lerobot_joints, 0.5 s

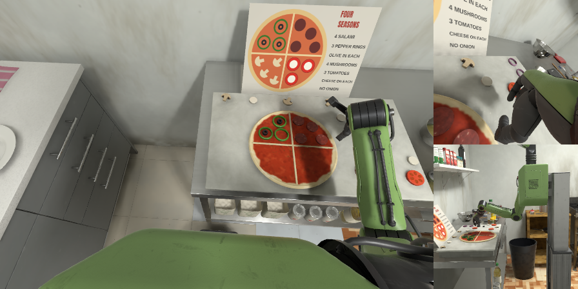R joints 9 30 105 -93 55, 492 -391 993, 0 0 -100, 58 -81 0, 19, tips 17 24 106, 17 71 108, 7 44 74, -10 40 66. Torso joints 847. Camera 114 4 1583, 47 3 -88, 7 -100 0
{"j1.pos": 9.3, "j2.pos": 29.8, "j3.pos": 105.2, "j4.pos": -92.5, "j5.pos": 55.3, "grip.pos": 19, "thumb_x.pos": 16.8, "thumb_y.pos": 23.5, "thumb_z.pos": 106.3, "index_x.pos": 16.9, "index_y.pos": 70.6, "index_z.pos": 107.8, "middle_x.pos": 6.5, "middle_y.pos": 43.8, "middle_z.pos": 74.1, "ring_x.pos": -9.8, "ring_y.pos": 39.8, "ring_z.pos": 65.8, "t1.pos": 846.7}

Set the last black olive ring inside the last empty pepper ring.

{"j1.pos": 11.2, "j2.pos": 35.1, "j3.pos": 97.5, "j4.pos": -96.4, "j5.pos": 69.5, "grip.pos": 20, "thumb_x.pos": 16.8, "thumb_y.pos": 23.7, "thumb_z.pos": 106.3, "index_x.pos": 16.9, "index_y.pos": 70.7, "index_z.pos": 107.8, "middle_x.pos": 6.5, "middle_y.pos": 43.9, "middle_z.pos": 73.4, "ring_x.pos": -9.9, "ring_y.pos": 39.9, "ring_z.pos": 65.3, "t1.pos": 846.7}
